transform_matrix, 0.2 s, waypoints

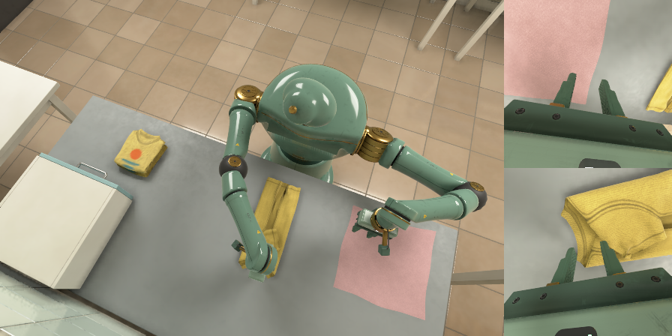R 683 22 46, -1 1 -100, -100 -9 1, 41. L 464 293 100, 8 -9 -99, 1 -100 9, 40. Base. Camera 760 42 1060, -35 -17 -92, -39 92 -2
right matrix: 0.086 -0.996 -0.007 0.683 -0.996 -0.086 0.007 0.022 -0.008 0.006 -1.000 0.046; gripper: 0.041
left matrix: 0.997 0.008 0.082 0.464 0.015 -0.996 -0.089 0.293 0.081 0.090 -0.993 0.100; gripper: 0.040
base: 0.000 0.000 0.000

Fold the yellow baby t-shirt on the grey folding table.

right matrix: 0.064 -0.998 -0.006 0.684 -0.998 -0.064 0.008 0.021 -0.008 0.005 -1.000 0.045
left matrix: 0.997 0.008 0.082 0.464 0.015 -0.996 -0.089 0.294 0.081 0.090 -0.993 0.100
